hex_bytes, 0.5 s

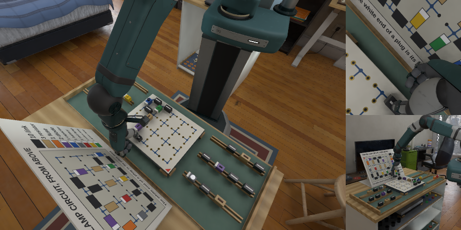R -106 534 263, 35 79 50, -45 61 -65, 19, tips 16 41 124, 23 74 99, 5 76 105. Base. Camera 599, 4 83 56, 100 -5 0

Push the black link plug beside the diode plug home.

7FC7A9785800800800BD97D171184C800800800800800800800800800
